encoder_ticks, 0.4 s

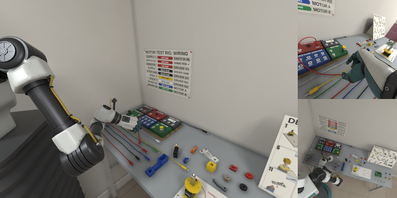R joints -29 26 111 -29 -85 132, 251 -482 86, 37 -26 -89, -31 -94 14, 18, tips 15 24 124, 15 70 125, 7 43 74, -10 41 66, -22 39 59. Torso joints 452. Base. Camera -459 -511 580, 91 -7 -41, -11 -99 -7
1721,2342,3313,1720,1081,3546,18,15,24,124,15,70,125,7,43,74,-10,41,66,-22,39,59,452,0,0,2048

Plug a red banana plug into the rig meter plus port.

1783,2353,3301,1780,975,3313,18,15,24,124,15,70,125,7,44,73,-10,41,65,-21,40,59,452,0,0,2048
